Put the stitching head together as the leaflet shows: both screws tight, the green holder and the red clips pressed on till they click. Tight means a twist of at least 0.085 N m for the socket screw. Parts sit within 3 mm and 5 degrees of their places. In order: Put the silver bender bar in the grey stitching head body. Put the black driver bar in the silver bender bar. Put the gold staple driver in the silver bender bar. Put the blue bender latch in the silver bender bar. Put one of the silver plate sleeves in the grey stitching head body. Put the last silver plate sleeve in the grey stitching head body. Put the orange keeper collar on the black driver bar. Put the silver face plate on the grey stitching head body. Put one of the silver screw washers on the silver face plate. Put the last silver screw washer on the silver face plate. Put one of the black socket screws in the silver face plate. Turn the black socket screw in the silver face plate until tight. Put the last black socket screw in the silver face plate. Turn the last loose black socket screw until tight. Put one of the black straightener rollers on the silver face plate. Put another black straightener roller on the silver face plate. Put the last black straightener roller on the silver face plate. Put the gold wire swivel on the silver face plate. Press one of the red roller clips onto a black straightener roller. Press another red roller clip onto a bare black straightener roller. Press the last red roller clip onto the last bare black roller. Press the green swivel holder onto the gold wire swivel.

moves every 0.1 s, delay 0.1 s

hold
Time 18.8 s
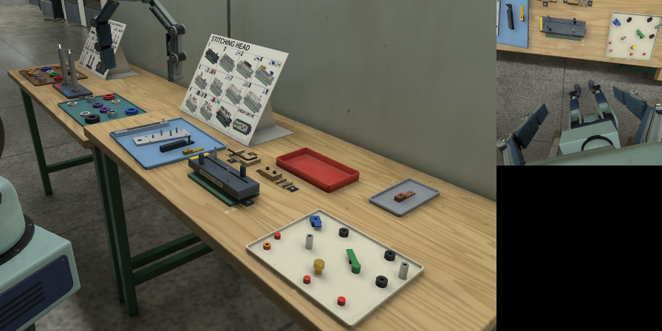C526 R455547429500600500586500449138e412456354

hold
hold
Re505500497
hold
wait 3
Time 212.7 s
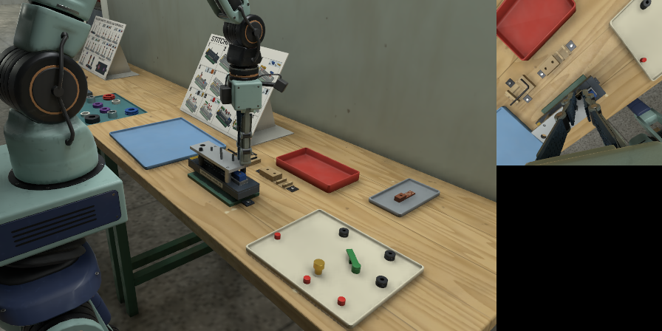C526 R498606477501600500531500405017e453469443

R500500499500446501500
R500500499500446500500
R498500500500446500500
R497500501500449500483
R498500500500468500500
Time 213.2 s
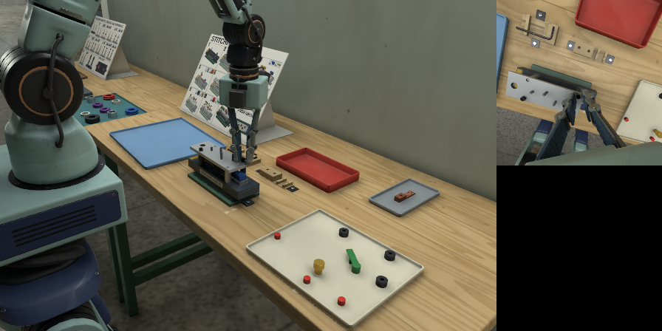C526 R498606478500600500599500488015e459469436

R499500500500490500500
hold
R499500500500504500500
R499500500500523500500
R500500500500544500500
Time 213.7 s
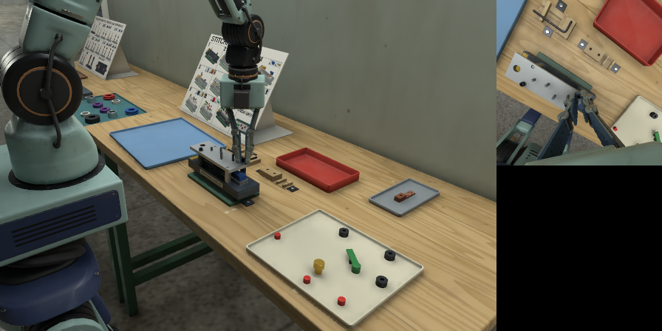C526 R498606478500600500599500490008e459469436

R500500501500553500500
R500500501500554500500
R500500501500554500500
R500500500500554500500
R500500500500554500500
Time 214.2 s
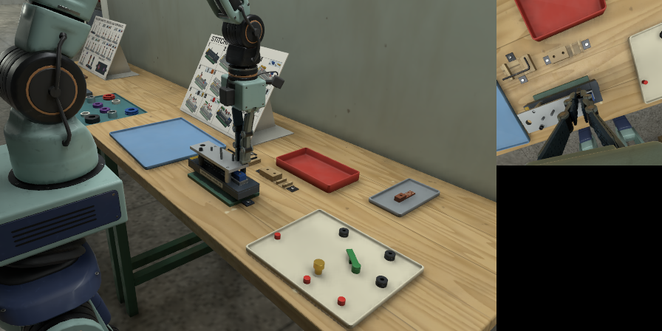C526 R497606477500600500545500410008e454468441

R500500500500555500500
R500500500500555500500
R500500500500554500500
R500500500500553499500
R500500500500554499500
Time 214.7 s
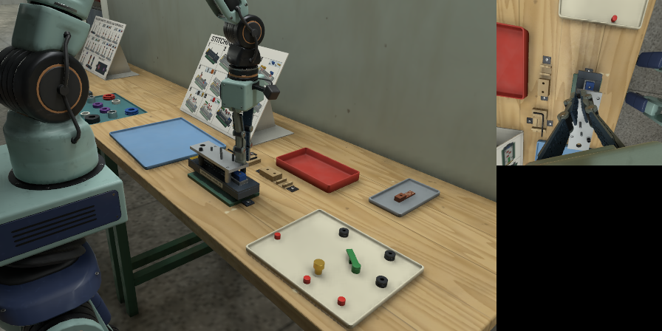C526 R497606477500600500437500423008e448469448

R500500500500555500500
R500500500500554500500
R500500499499554500500
R500500499499554500500
R500500499500555500500
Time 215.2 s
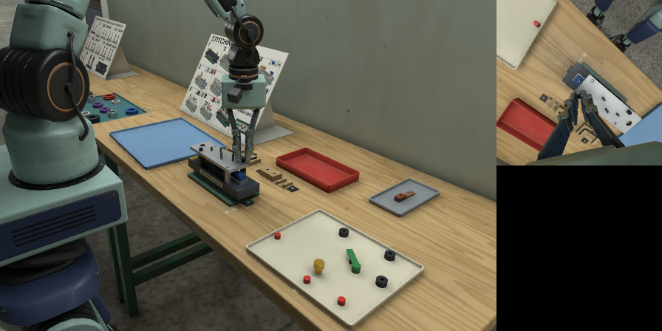C526 R496606477500600500401500515008e442471456

R500499499500555500500
R500499499499554500500
R500499499499550500500
R500499499499530499500
R500499499499511500500
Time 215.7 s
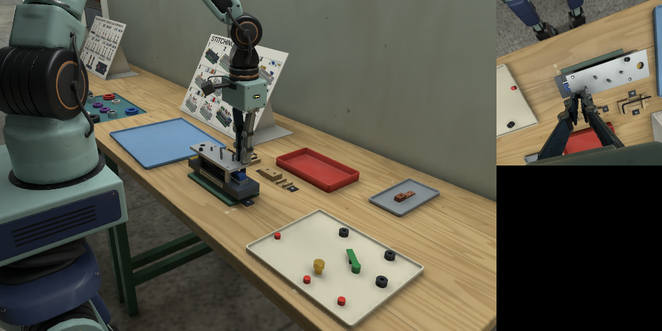C526 R496606478500600500448500585007e437474462

hold
R500499499500500500500
hold
hold
R500499499500499500515
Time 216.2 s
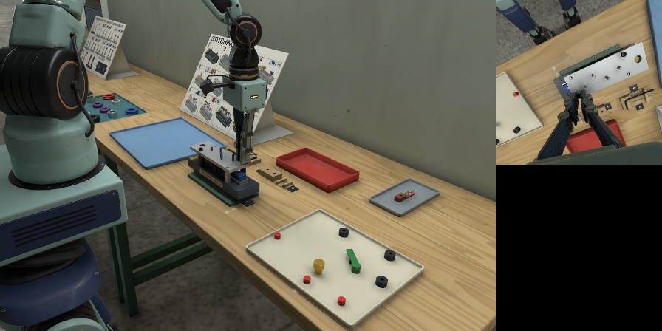C526 R496606478500600500452500588007e437474463

R500499499500499500509
hold
hold
R500500500500497500500
R501500500500479500500
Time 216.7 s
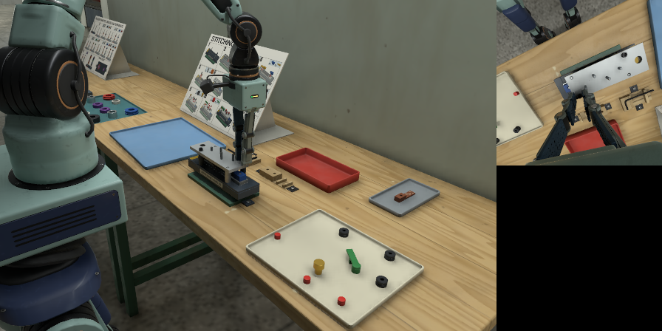C526 R496606477500600500450500586017e437474462

R502500500500459500500
R502500500500451500500
R501500500500450500500
R500500500500449500500
R500499500500449500500
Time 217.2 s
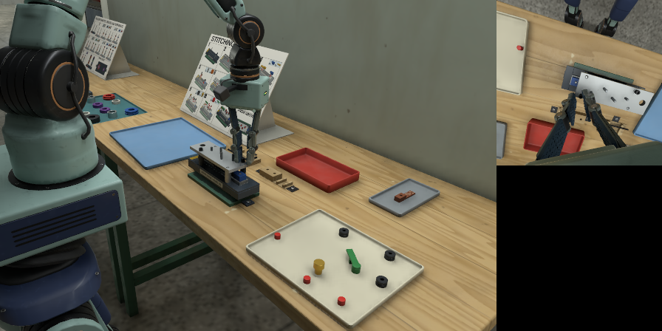C526 R497606477500600500403500525017e441472457

R500500500500450500500
R500500500500450500500
R500500500500449501500
R499500500500449501500
R500500500500450500500
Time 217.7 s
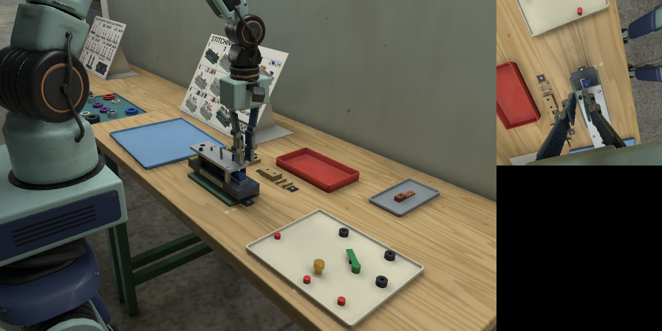C526 R498606476500600499425500434017e447470450

R500500500500450500500
R499500500500450500500
R498500500500453501483
R498500500500471501500
hold
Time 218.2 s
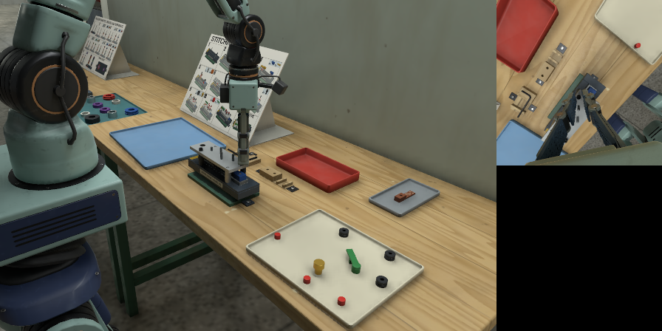C526 R498606477500600500505500400014e451469445

R500500500500499500500
hold
hold
R500500499500504500500
R500500500500522500500
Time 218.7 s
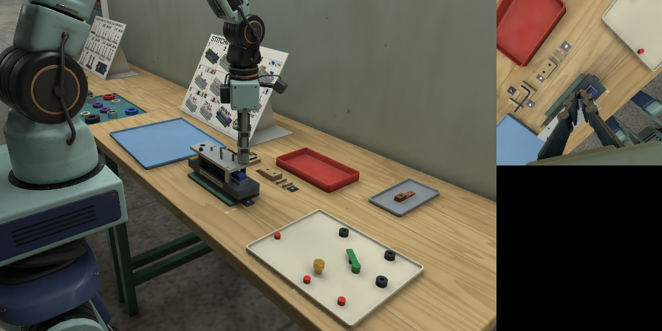C526 R498606477500600500508500400008e452469444

R500500500500541500500
R500500500500550500500
R500500500500551500500
R500500500500551500500
R500500500500551499500
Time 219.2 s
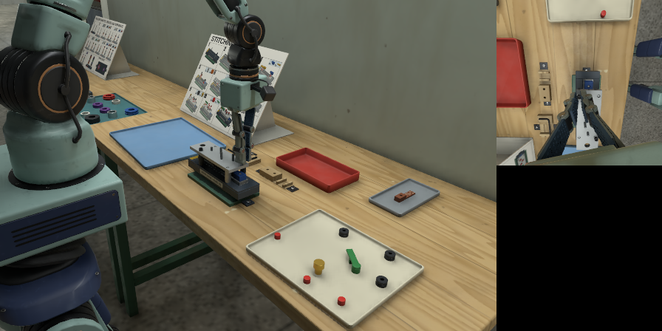C526 R497606477500600500433500425008e448469448

R500500501499551499500
R501500501500547500500
R501500501500529500500
hold
hold
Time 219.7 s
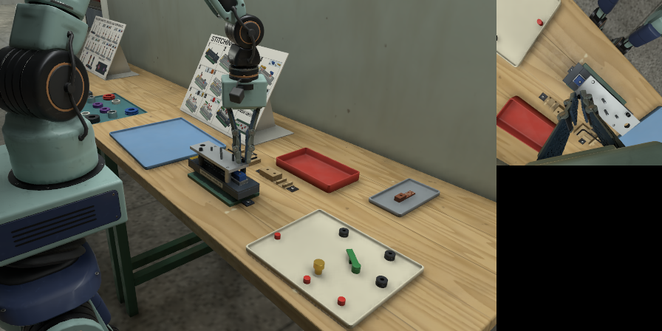C526 R496606477500600499400500491008e444471454

hold
R501500501501516499500
R501500501500529499500
R501500500500520500500
R501500500500507500500
